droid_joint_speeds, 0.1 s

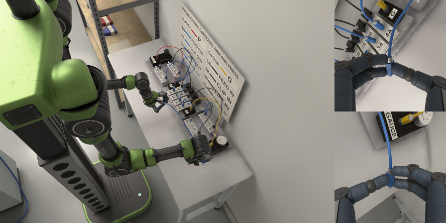R joints 13 -3 98 5 -107 0, 484 -292 909, 49 -2 -87, 85 -23 48, 4, tips 0 -10 127, 12 11 131, -12 11 131. L joints -14 -15 102 20 -76 32, 462 105 892, 69 -5 -73, -64 -51 -57, 3, tips 0 9 127, 12 -11 131, -12 -11 131. Torso joints 780. Base. Camera 115 -655 2105, 23 49 -84, 91 -42 0

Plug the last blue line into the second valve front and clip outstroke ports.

[-0.16, -0.36, 0.32, 0.83, 0.68, 0.38, 1.00, 0.000, 0.000, 0.000, 0.000, -0.010, 0.000, 0.000, -0.010, -0.010, 0.27, -0.21, -0.01, 0.64, 0.83, -0.42, 1.00, 0.000, 0.000, 0.000, 0.000, 0.000, 0.000, 0.000, 0.000, 0.000, 0.000, 0.000, 0.000, 0.00]
